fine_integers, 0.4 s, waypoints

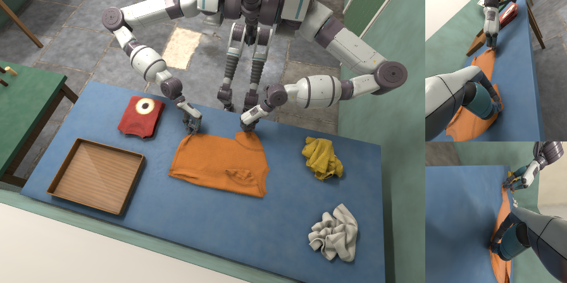R 644 -168 20, 71 4 -71, -3 100 3, 0, tips 23 49 151, 26 68 153, 9 56 79. L 553 126 20, 21 12 -97, -55 83 -2, 0, tips 22 -49 151, 25 -68 153, 9 -56 79. Base. Camera 1092 94 1053, -38 -12 -92, -26 96 -2
64368,-16787,1957,-204,23545,480,0,2284,4920,15124,2619,6775,15294,883,5595,7854,55264,12644,2045,-8380,27806,738,0,2241,-4865,15113,2489,-6786,15282,876,-5592,7872,0,0,0

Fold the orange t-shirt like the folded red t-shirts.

64553,-16696,2692,-235,24507,380,0,2420,6815,14441,2816,4865,14522,882,5505,7931,55669,12691,4296,-8381,27813,755,0,2338,-6469,14512,2689,-5289,14683,874,-5606,7880,11,21,1
